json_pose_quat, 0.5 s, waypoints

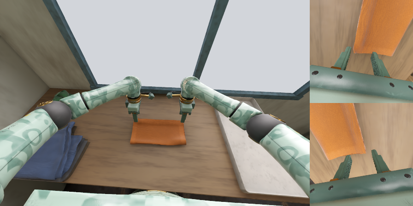R 498 -131 858, -14 0 -99, 99 -1 -14, 50. L 487 124 859, -14 0 -99, -99 1 14, 50. Base. Head 3 50. Camera 132 4 1403, 64 3 -77, 5 -100 0
{"right": {"position": [0.498, -0.131, 0.858], "rotation": [0.050, -0.710, -0.701, 0.050], "gripper": 0.050}, "left": {"position": [0.487, 0.124, 0.859], "rotation": [0.051, 0.703, -0.707, -0.049], "gripper": 0.050}, "base": [0.000, 0.000, 0.000], "head": [0.051, 0.871]}

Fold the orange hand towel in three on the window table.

{"right": {"position": [0.478, -0.172, 0.892], "rotation": [0.000, -0.712, -0.703, 0.002]}, "left": {"position": [0.463, 0.176, 0.894], "rotation": [0.002, 0.705, -0.709, 0.001]}}
